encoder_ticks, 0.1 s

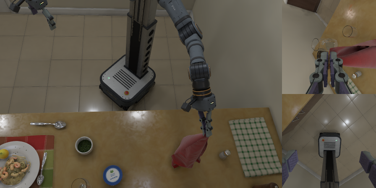R joints 106 -23 11 7 -116 25, 607 27 527, 0 0 -100, 0 -100 0, 106. L joints 44 68 61 26 -74 -43, 502 815 469, 38 66 -64, -1 -69 -72, 2. Torso joints 929. Camera 918 759 1295, -39 -24 -89, -66 75 8
3253,1788,2172,2125,734,2331,106,2551,2818,2746,2342,1206,1557,2,929

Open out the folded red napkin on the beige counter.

3253,1788,2173,2125,734,2331,106,2432,2858,2836,2434,1162,1648,4,929
